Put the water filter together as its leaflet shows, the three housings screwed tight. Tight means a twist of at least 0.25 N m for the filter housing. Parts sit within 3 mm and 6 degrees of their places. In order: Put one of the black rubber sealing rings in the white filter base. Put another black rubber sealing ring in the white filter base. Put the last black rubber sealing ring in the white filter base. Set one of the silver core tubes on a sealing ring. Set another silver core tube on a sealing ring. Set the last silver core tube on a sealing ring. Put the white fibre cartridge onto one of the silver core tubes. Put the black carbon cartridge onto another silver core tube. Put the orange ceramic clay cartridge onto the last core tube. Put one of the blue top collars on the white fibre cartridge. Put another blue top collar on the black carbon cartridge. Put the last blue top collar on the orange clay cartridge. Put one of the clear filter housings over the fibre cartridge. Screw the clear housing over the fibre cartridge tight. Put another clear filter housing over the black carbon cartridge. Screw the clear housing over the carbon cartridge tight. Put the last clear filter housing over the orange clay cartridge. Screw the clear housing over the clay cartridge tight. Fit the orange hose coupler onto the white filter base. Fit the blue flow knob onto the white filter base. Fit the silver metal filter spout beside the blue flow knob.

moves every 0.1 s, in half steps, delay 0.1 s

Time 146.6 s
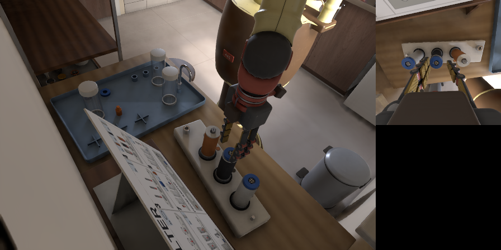C550 R536627342500600500453500588050e561483413

R418488575500500500504
R413504578
R413516580
R414524577
R414526575
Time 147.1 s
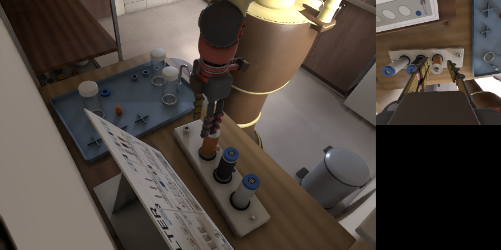C550 R516626359500600499453501588050e550479423

R416532577
R414534575
R416536577
R416536575
R416538575
